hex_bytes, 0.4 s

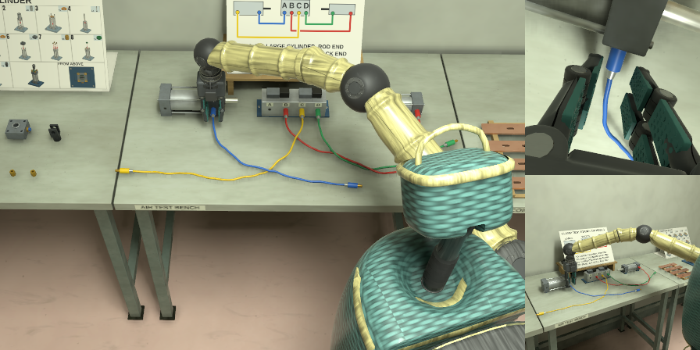R -131 1407 1336, 0 100 0, 100 0 0, 32. Base. Camera 1476, 1 79 61, 100 -1 0

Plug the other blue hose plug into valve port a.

58AB836DB7F67F7A26B7C800800800
